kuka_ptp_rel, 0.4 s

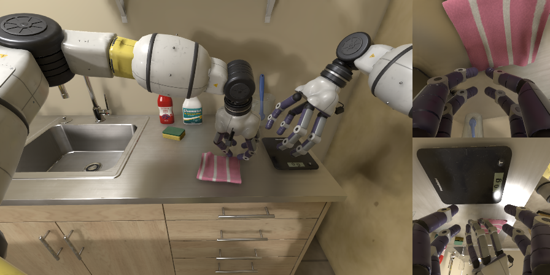R joints 98 12 -80 53 -64 93 23, 830 -6 1021, -18 44 -88, -93 -37 0, 120, tips 30 -72 235, 29 73 235, -29 72 235, -29 -72 235. L joints 117 26 -112 98 -89 71 159, 800 153 945, 37 2 -93, 2 100 3, 17, tips 29 22 235, 29 -21 234, -29 -22 235, -29 22 235. Torso joints 522. Camera 155 33 1408, 78 31 -54, 37 -93 0

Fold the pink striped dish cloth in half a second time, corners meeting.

R: PTP_REL {A1 0.01, A2 -0.10, A3 -0.02, A4 -0.12, A5 -0.01, A6 0.02, A7 -0.02}
R: GRIP(120.0)
L: PTP_REL {A1 -0.37, A2 0.85, A3 0.35, A4 0.17, A5 0.12, A6 -0.83, A7 -0.06}
L: GRIP(20.2)
L: SET_index({index_x 0.0, index_y -0.9, index_z 0.2})
